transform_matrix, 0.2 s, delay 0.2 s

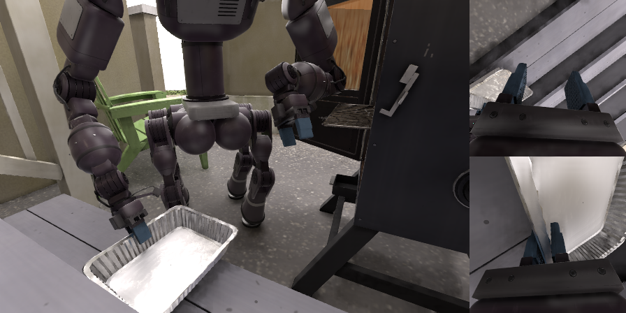R 442 -277 272, 39 36 -85, 65 54 53, 13. L 511 159 539, 53 5 -85, 83 16 53, 60. Camera 1030 -156 715, -90 25 -36, 28 96 -3
right matrix: -0.650 0.652 0.391 0.442 0.760 0.543 0.357 -0.277 0.020 0.530 -0.848 0.272; gripper: 0.013
left matrix: -0.162 0.834 0.527 0.511 0.986 0.162 0.046 0.159 -0.047 0.527 -0.849 0.539; gripper: 0.060

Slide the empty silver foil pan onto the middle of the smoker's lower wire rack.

right matrix: -0.649 0.650 0.394 0.437 0.760 0.541 0.360 -0.266 0.021 0.533 -0.846 0.277; gripper: 0.000
left matrix: -0.162 0.835 0.527 0.511 0.986 0.162 0.047 0.159 -0.046 0.527 -0.849 0.539
